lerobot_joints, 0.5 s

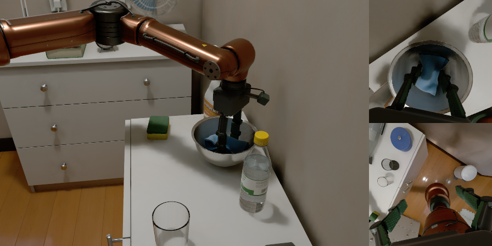R joints 126 44 -87 78 -56 97 -120, 510 6 401, 0 0 -100, 0 -100 0, 138. L joints 37 87 -37 79 91 -84 0, 521 697 57, -1 0 -100, -2 -100 0, 54. Torso joints 342. Camera 909 -11 656, -51 66 -55, 79 61 0
{"right_j1.pos": 126.2, "right_j2.pos": 43.9, "right_j3.pos": -86.9, "right_j4.pos": 77.7, "right_j5.pos": -56.1, "right_j6.pos": 96.9, "right_j7.pos": -119.5, "right_grip.pos": 100, "left_j1.pos": 37.4, "left_j2.pos": 87.0, "left_j3.pos": -36.9, "left_j4.pos": 79.4, "left_j5.pos": 90.8, "left_j6.pos": -83.6, "left_j7.pos": 0.4, "left_grip.pos": 39, "t1.pos": 341.9}

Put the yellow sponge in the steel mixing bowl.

{"right_j1.pos": 126.2, "right_j2.pos": 43.9, "right_j3.pos": -86.9, "right_j4.pos": 77.8, "right_j5.pos": -56.1, "right_j6.pos": 96.8, "right_j7.pos": -119.5, "right_grip.pos": 100, "left_j1.pos": 40.1, "left_j2.pos": 91.7, "left_j3.pos": -33.9, "left_j4.pos": 81.6, "left_j5.pos": 94.4, "left_j6.pos": -89.6, "left_j7.pos": 0.3, "left_grip.pos": 55, "t1.pos": 341.9}
